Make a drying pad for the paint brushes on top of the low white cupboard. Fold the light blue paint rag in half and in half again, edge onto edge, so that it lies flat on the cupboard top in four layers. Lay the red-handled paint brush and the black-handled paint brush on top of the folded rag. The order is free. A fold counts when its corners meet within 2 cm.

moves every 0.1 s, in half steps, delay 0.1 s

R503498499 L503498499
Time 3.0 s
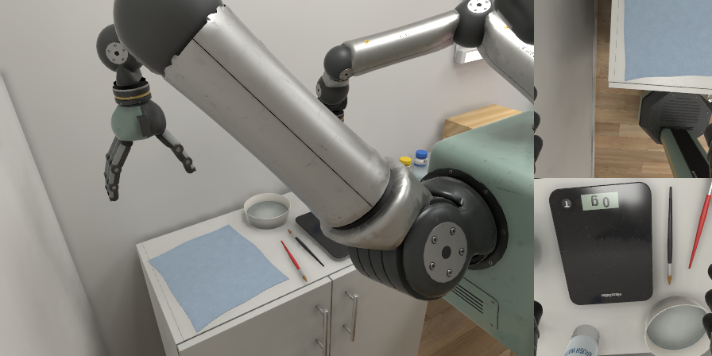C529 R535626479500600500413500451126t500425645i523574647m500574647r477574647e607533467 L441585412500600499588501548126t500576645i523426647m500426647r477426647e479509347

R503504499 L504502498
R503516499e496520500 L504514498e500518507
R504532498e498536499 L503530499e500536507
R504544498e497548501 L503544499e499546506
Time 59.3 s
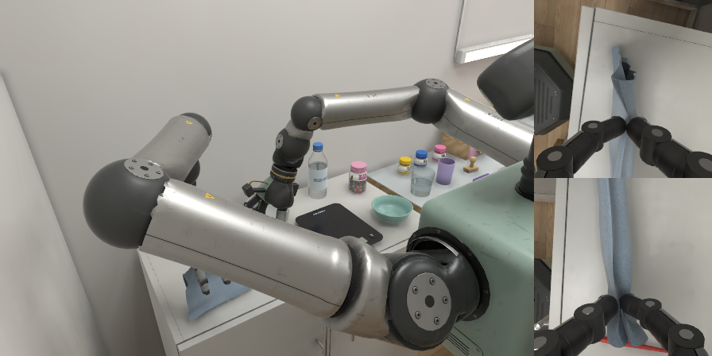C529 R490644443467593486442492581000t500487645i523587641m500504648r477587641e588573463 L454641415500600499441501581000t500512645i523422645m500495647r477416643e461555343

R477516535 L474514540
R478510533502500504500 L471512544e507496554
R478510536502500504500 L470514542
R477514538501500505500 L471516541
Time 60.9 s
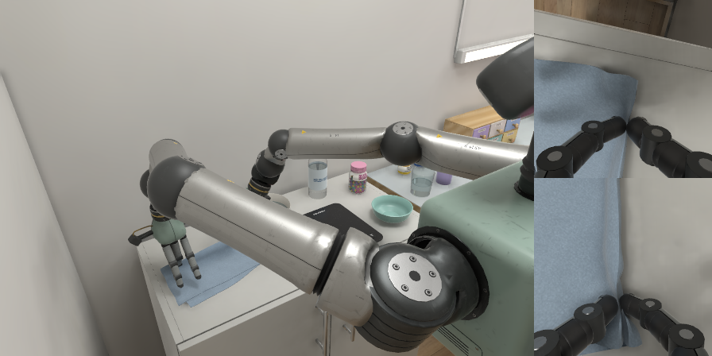C529 R468667472454587486444483581000t500487645i523587641m500504648r477587641e572593450 L431667446501600500441501581000t500512645i523422645m500495647r477416643e464574382

R501506505501500503500e489516484 L500508504
Re493510491
R507498497
hold
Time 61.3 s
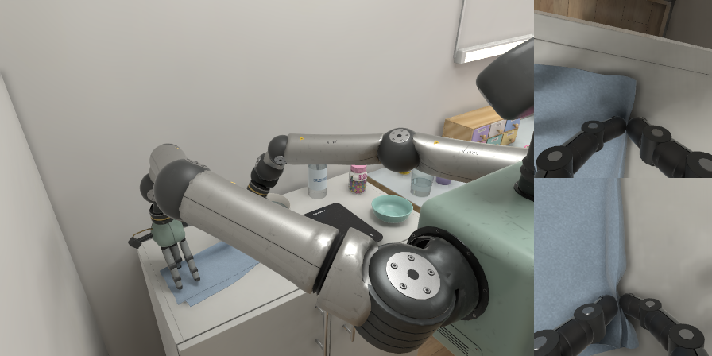C529 R467670474452587486444482581000t500487645i523587641m500504648r477587641e571595449 L430670448500600500441500581000t500512645i523422645m500495647r477416643e465576384

hold
Lt500483492m500525485
L503498499t500489495i500494497m500516490r500492495
Lt500501498i500486492m500498497r500486490
L503498499t500510500i500479486m500485500r500488491
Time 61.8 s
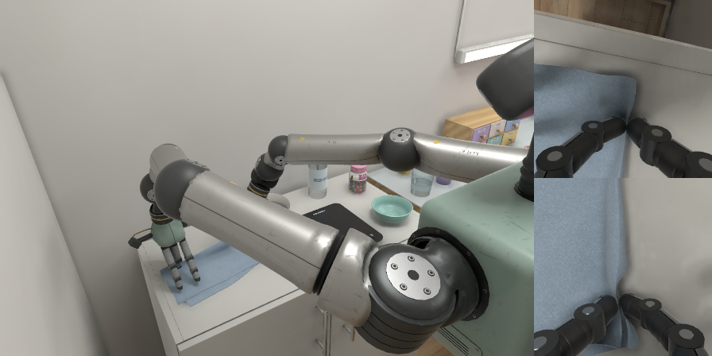C529 R467670474452587486444482581000t500487645i523587641m500504648r477587641e571595449 L430670448500600500441500581000t500512645i523419644m500495647r477413641e465577384

Lt500512501i500482488m500483500r500487489
Li500488491r500490491
Li500494495m500494501r500490491
Lt500502500
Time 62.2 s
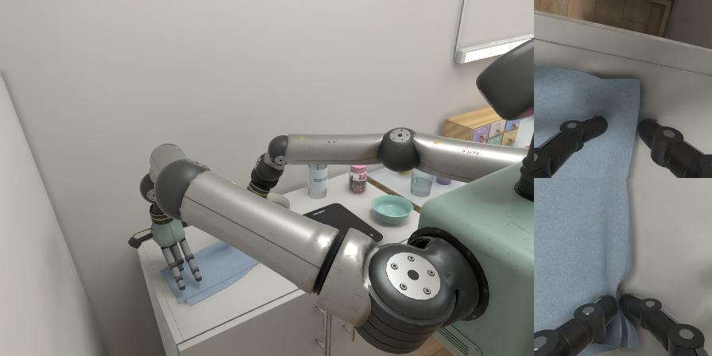C529 R467670474452587486444482581000t500487645i523587641m500504648r477587641e571595449 L430670448500600500441500581025t500522645i523399631m500479646r477403634e465577385

hold
L500496500r500496496
hold
L501496503
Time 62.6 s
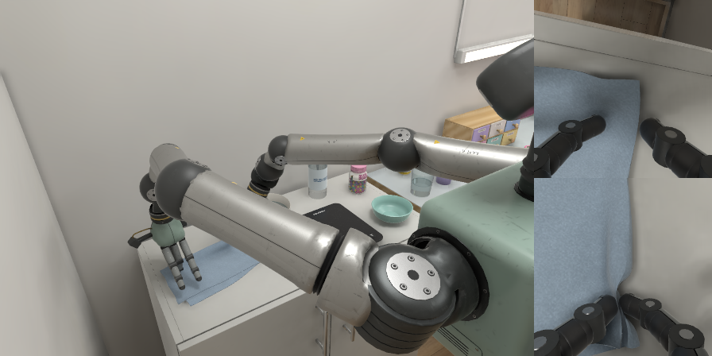C529 R467670474452587486444482581000t500487645i523587641m500504648r477587641e571595449 L429670449500600500442500581026t500523645i523398629m500479647r477401632e465577385

L501492503
L502476501
L505462496r500496496
L509458477
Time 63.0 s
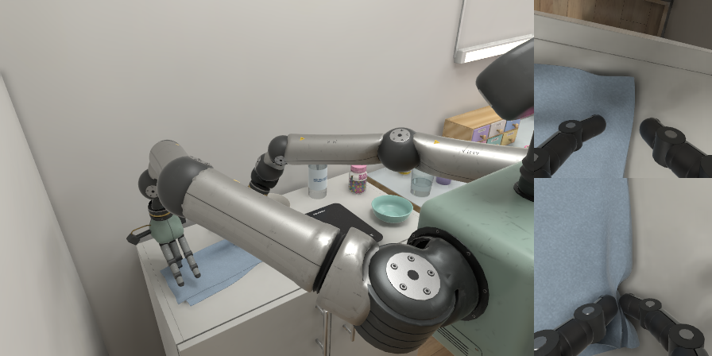C529 R467670474452587486444482581000t500487645i523587641m500504648r477587641e571595449 L429667449500600500441500581026t500523645i523398629m500479647r477401633e466576386

L514466457498500499500
L519480441495500497500r500496496
L523492435495500497500
L524498433495500497500
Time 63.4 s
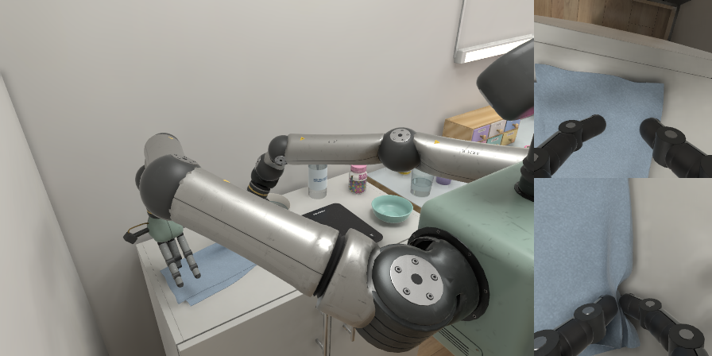C529 R467670474452587486444482581000t500487645i523587641m500504648r477587641e571595449 L432661439501600498442503581026t500523645i523398629m500479647r477402633e462571377

L524500433495500497500r500496496
L525500431496500495500
L524500433496500495500
L524502440495500497500r500496496e491498457
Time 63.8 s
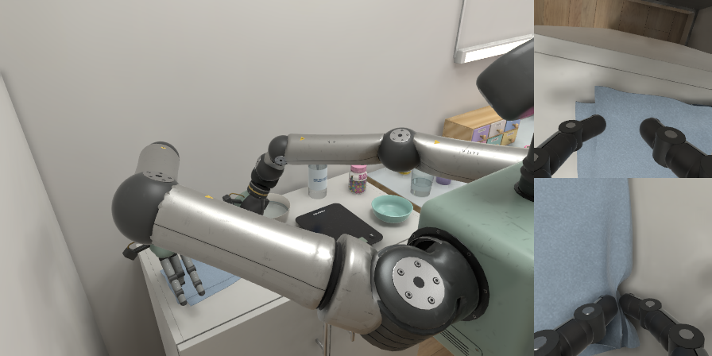C529 R467670474452587486444482581000t500487645i523587641m500504648r477587641e571595449 L437662425504600495442506581026t500523645i523398629m500479647r477402633e457570363

L523508451
L521512466
L517512475r500494494
L512506488
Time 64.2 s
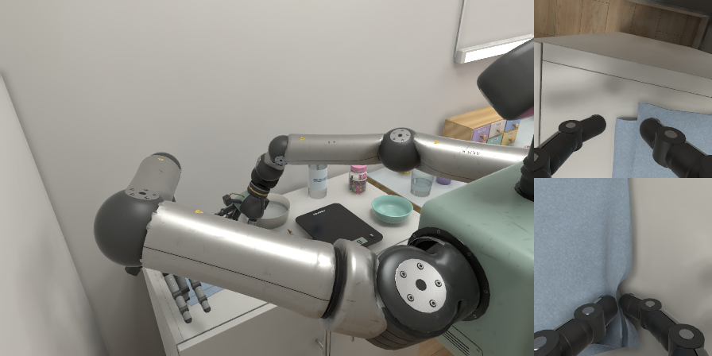C529 R467670474452587486444482581000t500487645i523587641m500504648r477587641e571595449 L441664415505600493442508581026t500523645i523398629m500479647r477402633e455571352

Lr500496496
Lr500496496
hold
L501500498498500499500r500496496
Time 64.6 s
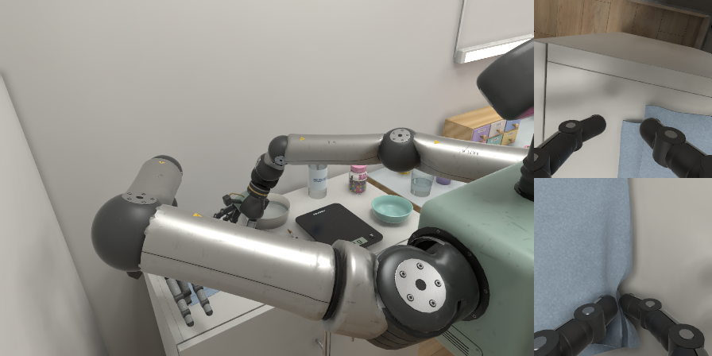C529 R467670474452587486444482581000t500487645i523587641m500504648r477587641e571595449 L442665414505600493442508581026t500523645i523398629m500479647r477402633e455571351

L501510503494500494500
L499520509489500491500
L500524507491500495500
L502524501r500496496
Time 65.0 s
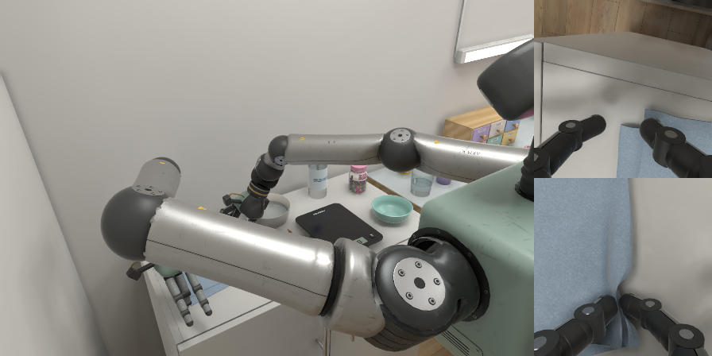C529 R467670474452587486444482581000t500487645i523587641m500504648r477587641e571595449 L441668416509599488442515580026t500523645i523398629m500479647r477402633e456572357

L502518497
L502510497
L504504498
Lr500496496
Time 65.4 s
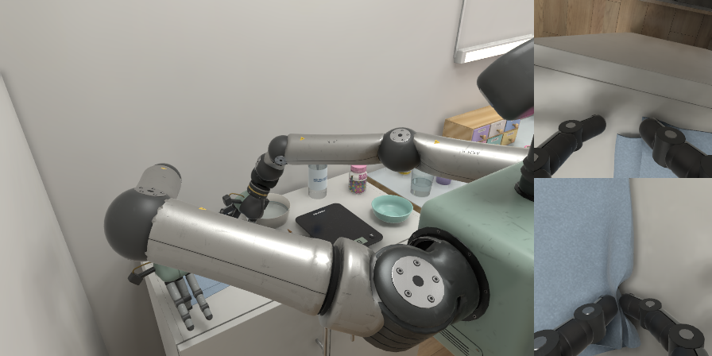C529 R467670474452587486444482581000t500487645i523587641m500504648r477587641e571595449 L441671416509599488442515580026t500522644i523398629m500479647r477402633e455574359

L510502495
L514502492t500501501
L518502490
L519502488t500502501r500496496
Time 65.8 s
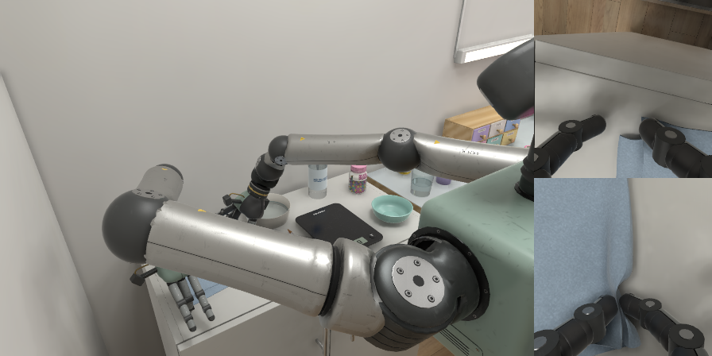C529 R467670474452587486444482581000t500487645i523587641m500504648r477587641e571595449 L443671415509599488442515580026t500522644i523398629m500479647r477402633e455574357

L521502489
L520502491
L519502492
L517502491
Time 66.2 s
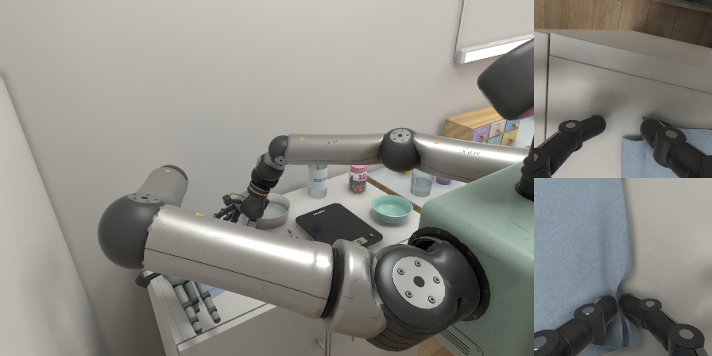C529 R467670474452587486444482581000t500487645i523587641m500504648r477587641e571595449 L446671413509599488442515580027t500523645i523398629m500479647r477403634e455574355

L513502494r500496496
L510504495
hold
hold
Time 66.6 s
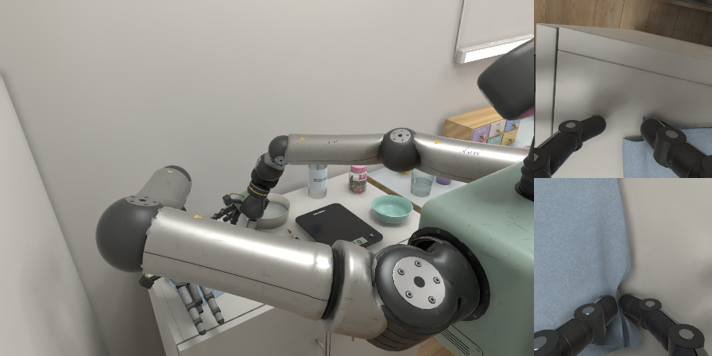C529 R467670474452587486444482581000t500487645i523587641m500504648r477587641e571595449 L448671413508599488442515580027t500523645i523398629m500479647r477403634e454574354

Lr500496497
hold
L504502498t500500501
L504494498r500496496
L504484498
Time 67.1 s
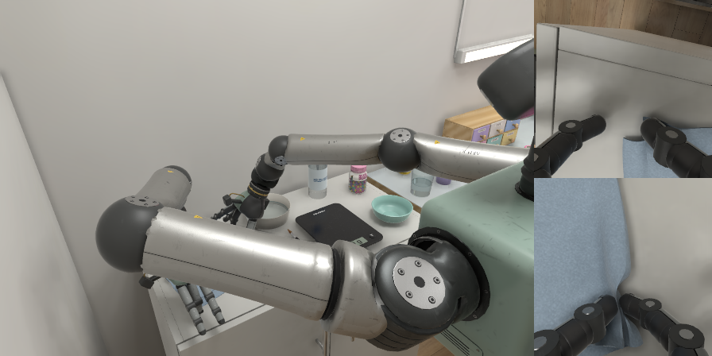C529 R467670474452587486444482581000t500487645i523587641m500504648r477587641e571595449 L448671412509599488442515580027t500523645i523398629m500479647r477401632e454574353

L504474498r500496497
L504470498r500498498
L503480499t500500499r500496496
Lr500498498
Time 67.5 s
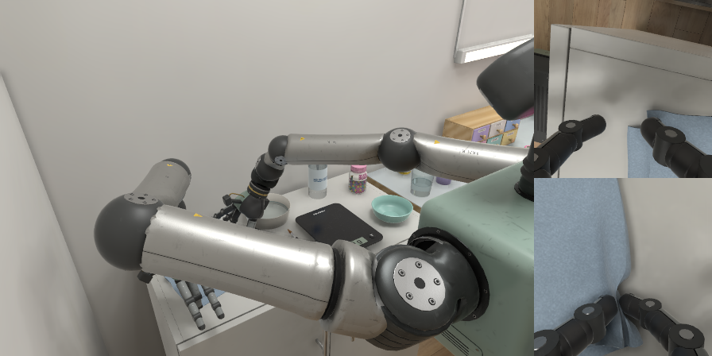C529 R467670474452587486444482581000t500487645i523587641m500504648r477587641e571595449 L448666412509599488442515580027t500523646i523398629m500479647r477399631e455572353

hold
hold
L504496500500488500500t500501500m500499500e501498505
L505496503501474503500t500505500m500495499
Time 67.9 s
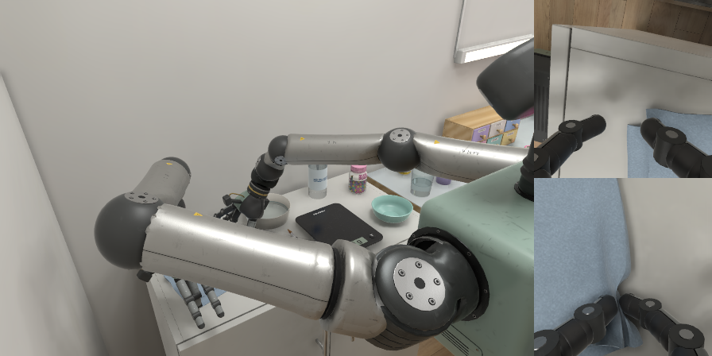C529 R467670474452587486444482581000t500487645i523587641m500504648r477587641e571595449 L448666412509599487442516580027t500523645i523398629m500479647r477397629e455572353

L507494504501468503500t500508500m500492499
L509496505501466503500t500510500m500489500
L508494507501466503500t500510500m500490500
L508494507501466503500
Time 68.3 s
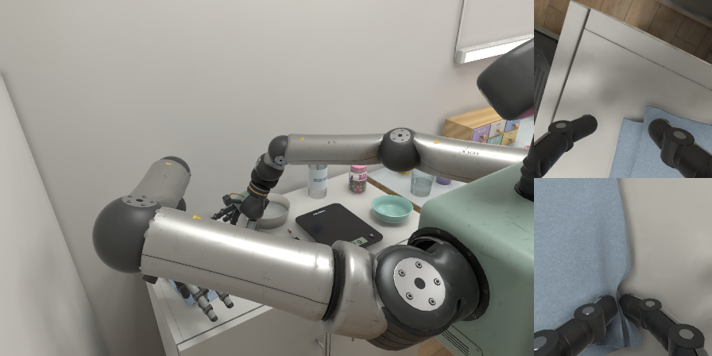C529 R467670474452587486444482581000t500487645i523587641m500504648r477587641e571595449 L449666414510599490424514563043t500531645i523398629m500470647r477397629e455573352

L508494507501466503500
L507496504501464503500
L507496504501464503500e500500500
L509494505501466503500
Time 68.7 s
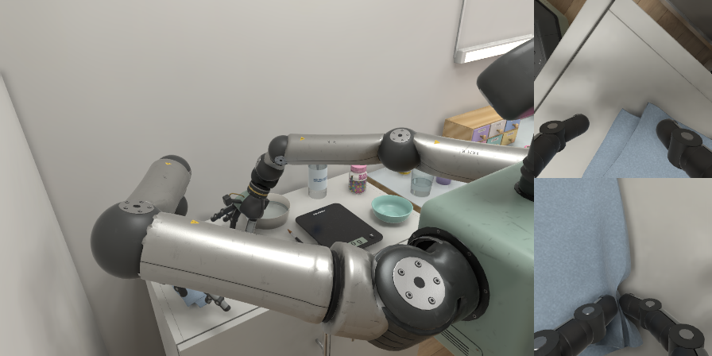C529 R467670474452587486444482581000t500487645i523587641m500504648r477587641e571595449 L450665415510599493409512541053t500536645i523398629m500465646r477397629e454574350

L508492507501466503500
L508494507501466503500
L508496507502466504500
L509496505502464504500
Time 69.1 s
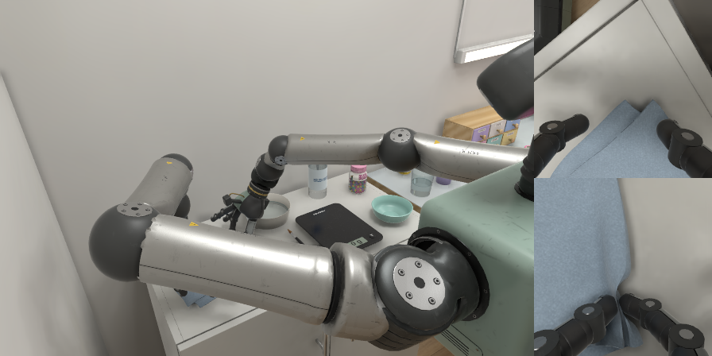C529 R467670474452587486444482581000t500487645i523587641m500504648r477587641e571595449 L451664417509600496402509516054t500536645i523398629m500465646r477397629e454574349

L509494505501464503500
L509494505501466503500
L508494507501466503500
L506494506501466503500
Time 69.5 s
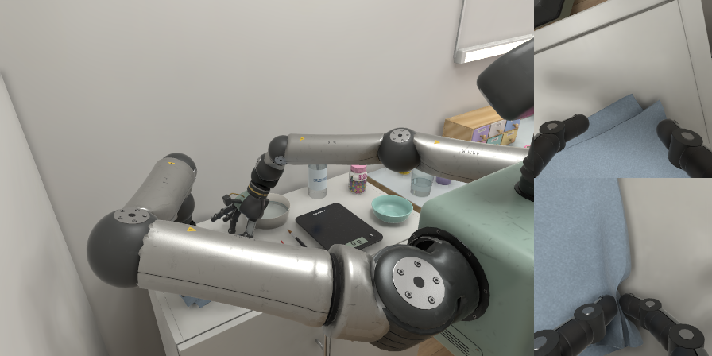C529 R467670474452587486444482581000t500487645i523587641m500504648r477587641e571595449 L452664418507600499401507489054t500536645i523398629m500465646r477397629e454575348

L506494506501466503500e501496505
L508494507501468503500
L509494505501472503500
L506498501501478503500
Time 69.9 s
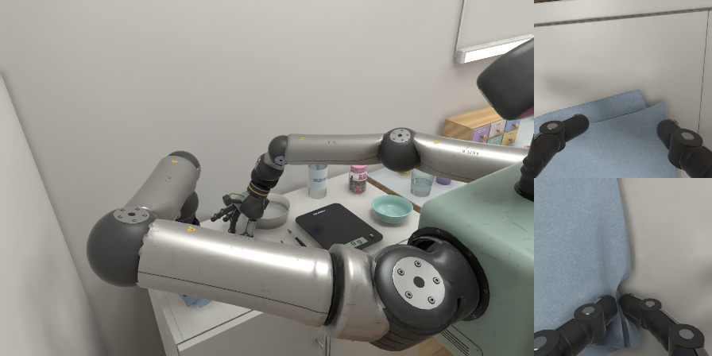C529 R467670474452587486444482581000t500487645i523587641m500504648r477587641e571595449 L453663420505600501407505465054t500536645i523398629m500465646r477397629e454575348

L503498502502488501500
hold
L503496499500500500500
hold
L503500499
L502514501499498502500
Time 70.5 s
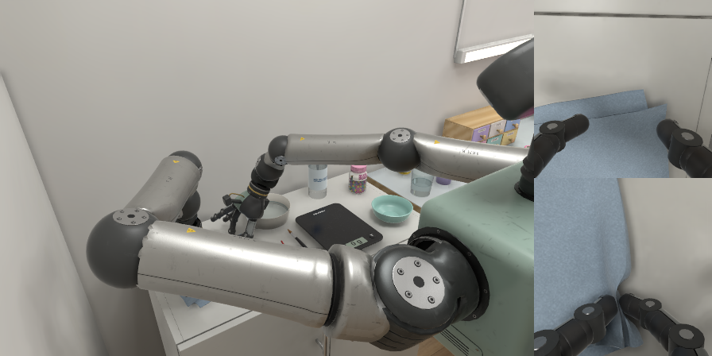C529 R467670474452587486444482581000t500487645i523587641m500504648r477587641e571595449 L453663420504600502410504457054t500536645i523398629m500465646r477397629e453575348

L500530500498498503500
L500534500498498503500
L501528498
L503520499
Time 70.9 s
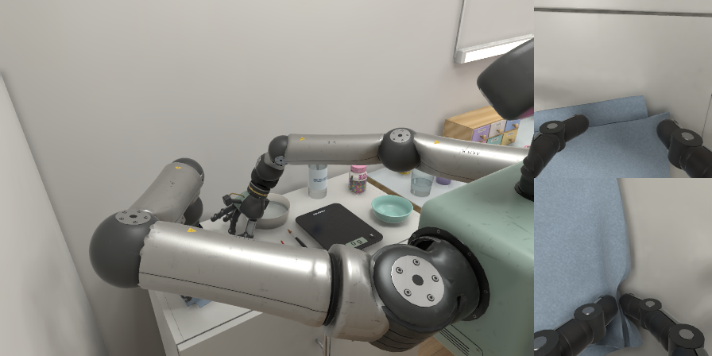C529 R467670474452587486444482581000t500487645i523587641m500504648r477587641e571595449 L453668421502600501410502456054t500536645i523398629m500465646r477397629e453577350

L503514499
L503508499
L503506499
hold
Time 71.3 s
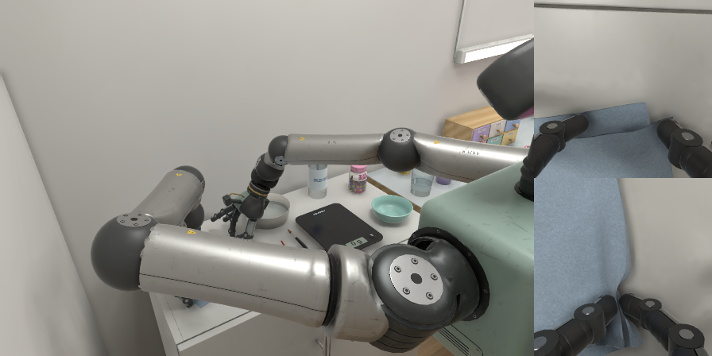C529 R467670474452587486444482581000t500487645i523587641m500504648r477587641e571595449 L453672421502600501410502456054t500536645i523398629m500465646r477397629e453579350

hold
hold
L507502497500490500500t500497500m500503500
L510502495501478498500t500495500m500505500
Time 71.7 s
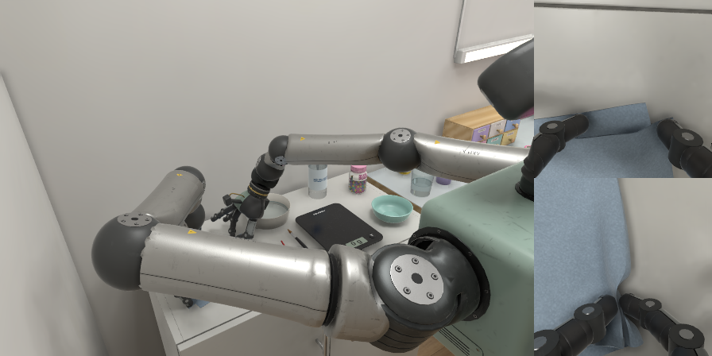C529 R467670474452587486444482581000t500487645i523587641m500504648r477587641e571595449 L453672421501600501411502455054t500536645i523398629m500465646r477397629e453579350

L513502494501472498500
L513502494501470498500t500495500m500505500e499502497
L512502496501472498500t500495500m500505500
L512502496501472498500
